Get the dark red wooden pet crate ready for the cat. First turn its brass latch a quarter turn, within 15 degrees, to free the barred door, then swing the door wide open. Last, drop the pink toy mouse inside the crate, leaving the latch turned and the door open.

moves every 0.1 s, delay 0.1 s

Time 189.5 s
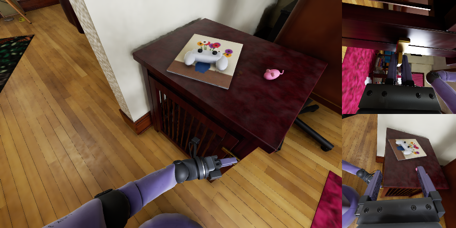C555 R570517274446533577566460563068e596556229 L554617285598500517500400500008e469585251

Le499493513
L499499499505501505500
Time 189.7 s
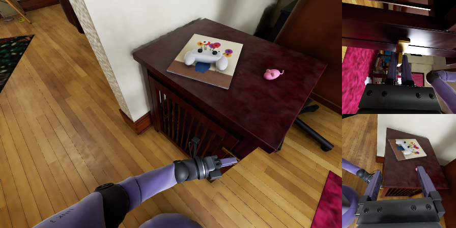C555 R570516273446533577566460563068e596556229 L554616285598500517500400500008e468584253

L499500499511501510500
L499500499513501513500
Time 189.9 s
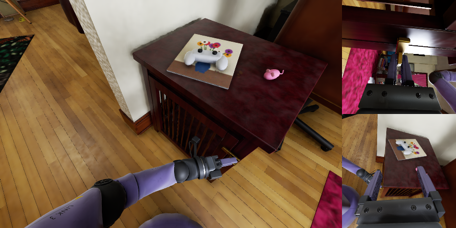C555 R570516274446533577566460563068e596556229 L555617286598506517507401492008e466583255

L499500500513500513500
L499500500513500513500
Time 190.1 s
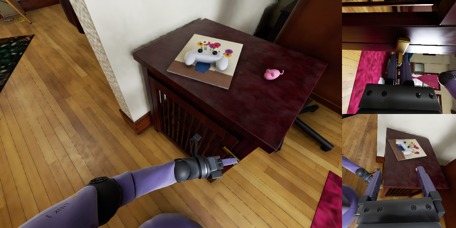C555 R570516274446533577566460563068e596556229 L555617286597514518517403482008e464583256

L499500500513500513500
L499500500513500513500
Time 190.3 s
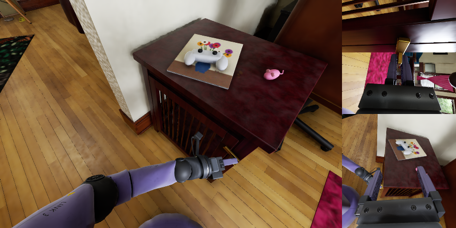C555 R570516274446533577566460563068e596556229 L554617286595522520527408473008e462583257

L499500500513500513500
L499500500513501512500
